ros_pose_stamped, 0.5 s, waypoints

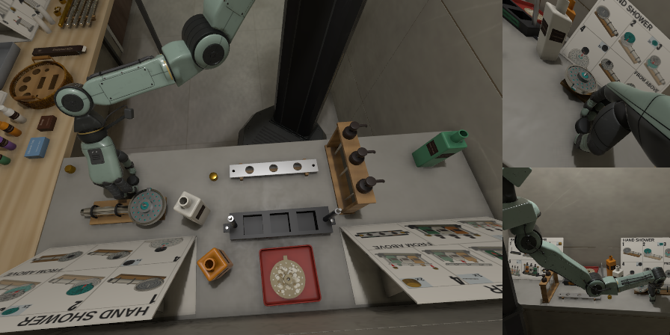R 704 -189 819, 0 0 -100, 74 67 -1, 41, tips 19 27 149, 30 86 150, 8 87 150, -13 48 80. Base. Camera 676 273 1468, -30 -24 -92, -57 82 -3
pose: {position: {x: 0.7037, y: -0.1895, z: 0.8192}, orientation: {x: -0.407, y: -0.914, z: 0.003, w: 0.001}}
gripper: {position: 0.0409}
thumb: {thumb_x: 0.0195, thumb_y: 0.0266, thumb_z: 0.1487}
index: {index_x: 0.0305, index_y: 0.0861, index_z: 0.1498}
middle: {middle_x: 0.0082, middle_y: 0.0872, middle_z: 0.1498}
ring: {ring_x: -0.0135, ring_y: 0.0483, ring_z: 0.0797}
base: {forward: 0.0000, left: 0.0000, turn_left: 0.000}

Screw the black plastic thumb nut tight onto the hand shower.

pose: {position: {x: 0.7037, y: -0.1895, z: 0.8194}, orientation: {x: -0.407, y: -0.914, z: 0.003, w: 0.001}}
gripper: {position: 0.0242}
thumb: {thumb_x: 0.0197, thumb_y: 0.0351, thumb_z: 0.1487}
index: {index_x: 0.0305, index_y: 0.0778, index_z: 0.1498}
middle: {middle_x: 0.0082, middle_y: 0.0773, middle_z: 0.1498}
ring: {ring_x: -0.0135, ring_y: 0.0484, ring_z: 0.0797}
base: {forward: -0.0001, left: 0.0000, turn_left: 0.000}
